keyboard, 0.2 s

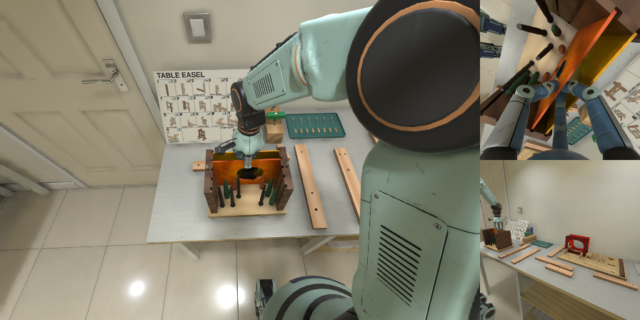R 20 553 357, -2 100 -3, -5 2 100, 0, tips 0 -10 147, 5 4 146, -5 4 146. Base. Camera 742, 0 84 55, 100 0 0

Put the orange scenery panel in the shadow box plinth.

> d1 r6 s1 thumb 0 -14 6 index 15 10 9 middle -15 10 9
